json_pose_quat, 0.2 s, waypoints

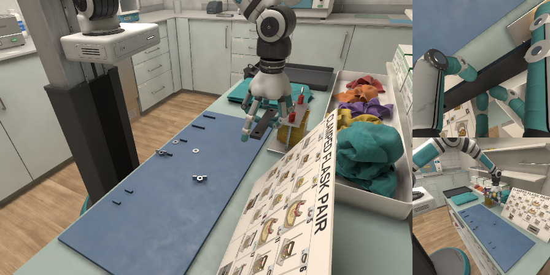R 678 -154 154, 1 0 -100, 99 -13 1, 26, tips 0 -23 133, 98 -32 141, 10 17 132, -10 17 132, -89 -29 145. Base. Camera 739 -759 496, -31 78 -54, 94 35 -4
{"arm": {"position": [0.678, -0.154, 0.154], "rotation": [0.002, 0.753, 0.658, 0.004], "gripper": 0.026, "thumb": [0.000, -0.023, 0.133], "index": [0.098, -0.032, 0.141], "middle": [0.010, 0.017, 0.132], "ring": [-0.010, 0.017, 0.132], "little": [-0.089, -0.029, 0.145]}, "base": [0.000, 0.000, 0.000]}

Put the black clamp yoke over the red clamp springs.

{"arm": {"position": [0.697, -0.113, 0.175], "rotation": [0.001, 0.754, 0.657, 0.003], "gripper": 0.011, "thumb": [0.000, -0.003, 0.118], "index": [0.100, -0.033, 0.140], "middle": [0.013, 0.000, 0.122], "ring": [-0.013, -0.001, 0.121], "little": [-0.090, -0.029, 0.145]}}
